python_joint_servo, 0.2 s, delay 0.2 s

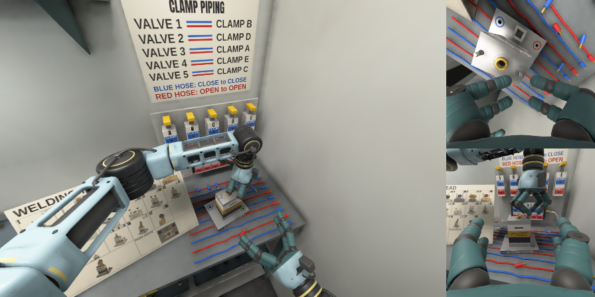R joints -38 37 -22 135 9 9 93, 357 -65 1011, 77 64 7, 64 -77 0, 112, tips 19 -66 131, 19 66 131, -19 66 131, -19 -66 131. L joints 80 12 -82 78 -101 94 44, 497 5 997, 0 1 -100, 94 -35 0, 23, tips 19 20 109, 19 -19 109, -19 -20 109, -19 20 109. Torso joints 758. Base. Camera 138 13 1470, 77 12 -62, 16 -99 0
right.servo_j([-0.669, 0.643, -0.379, 2.350, 0.153, 0.162, 1.627])
right.gripper.move(0.112)
right.move_thumb(0.019, -0.066, 0.131)
right.move_index(0.019, 0.066, 0.131)
right.move_middle(-0.019, 0.066, 0.131)
right.move_ring(-0.019, -0.066, 0.131)
left.servo_j([1.397, 0.215, -1.427, 1.362, -1.762, 1.643, 0.775])
left.gripper.move(0.023)
left.move_thumb(0.019, 0.020, 0.109)
left.move_index(0.019, -0.019, 0.109)
left.move_middle(-0.019, -0.020, 0.109)
left.move_ring(-0.019, 0.020, 0.109)
torso.move(0.758)
base.move(0.000, 0.000, 0.000)

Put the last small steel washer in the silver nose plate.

left.servo_j([1.452, 0.300, -1.378, 1.507, -1.699, 1.723, 0.752])
left.move_index(0.019, -0.020, 0.109)
